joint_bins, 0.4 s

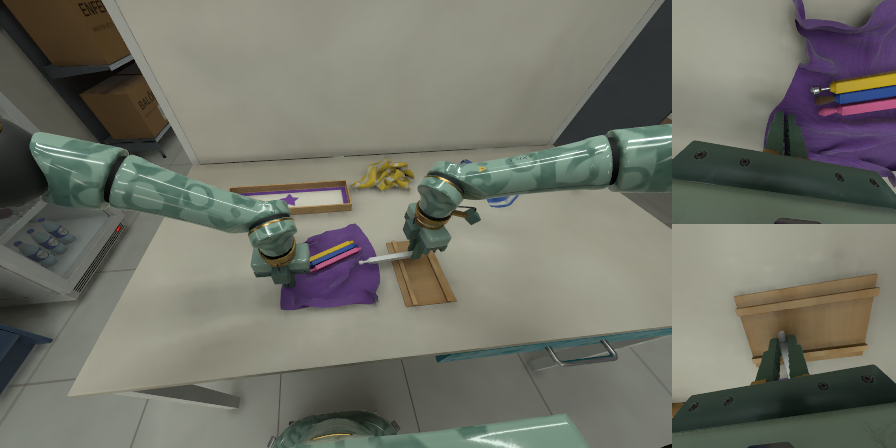R joints 112 43 -127 107 -109 71 -54, 473 -236 835, 0 0 -100, -100 -10 0, 12. L joints 109 17 -127 106 -108 64 -111, 431 78 813, 0 0 -100, 0 -100 0, 4. Torso joints 277. Base. Head -6 49. Camera 169 -8 1309, 66 -6 -75, -10 -100 0

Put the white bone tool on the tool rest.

128 129 128 128 128 128 127 0 128 128 128 128 128 128 128 16 128 128 128 128 128 128
